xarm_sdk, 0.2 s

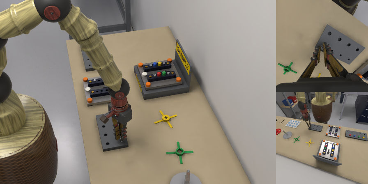R 476 -45 55, 1 0 -100, -52 85 0, 10. Base. Camera 308 -1055 1298, 17 70 -69, 97 -23 0
arm.set_servo_cartesian([476.2, -44.7, 54.8, -179.9, 0.3, -148.6])
arm.set_gripper_position(62)
base.move(0.0, 0.0, 0.0)

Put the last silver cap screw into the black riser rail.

arm.set_servo_cartesian([475.3, -41.8, 79.3, -179.9, 0.3, -144.1])
arm.set_gripper_position(0)
